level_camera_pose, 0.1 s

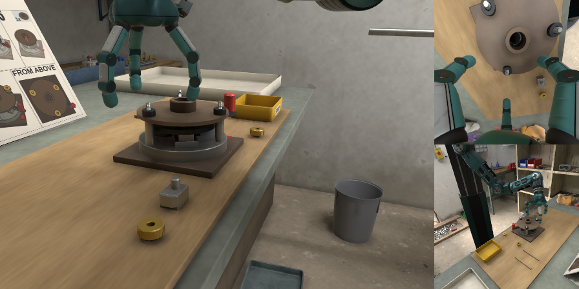R -104 108 546, 0 100 0, 43 0 -90, 120, tips 0 -69 153, 59 34 153, -59 34 153. Base. Camera 237, 1 34 94, 100 -2 0
R474527386500600500543500410120t500500500i500500500m500500500 B500500500

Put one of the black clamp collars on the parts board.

R474529386500600500543500410103t500505500i490494500m510494500
